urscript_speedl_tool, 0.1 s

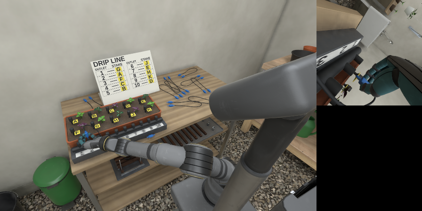R -328 596 516, -55 14 82, -83 1 -56, 8, tips 12 29 105, 17 49 105, 3 49 105. Base. Camera 1544, 0 63 78, 100 0 0

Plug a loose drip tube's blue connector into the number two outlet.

speedl(in_tool([0.011, 0.006, -0.003, 0.00, -0.12, 0.04]), a=5)
rq_move(255)
set_thumb([0.000, 0.000, 0.000])
set_index([0.000, 0.000, 0.000])
set_middle([0.000, 0.000, 0.000])
set_base([0.000, 0.000, 0.00])
